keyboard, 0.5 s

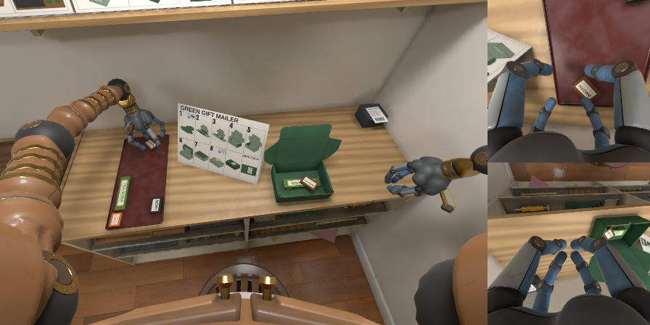R 570 727 368, -28 93 22, -74 -36 57, 18, tips 0 -19 179, 18 0 178, 0 19 178, -19 0 179. L -458 840 667, 16 97 -15, -68 0 -73, 89, tips 0 55 179, 55 0 179, 0 -54 179, -55 0 179. Base. Head 1 57. Camera 923, 0 84 54, 100 0 0

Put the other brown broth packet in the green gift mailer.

L> a35 f21 w32 i8 q7 j10 x19 thumb 0 -11 -2 index -15 0 -4 middle 0 15 -4 ring 16 0 -4
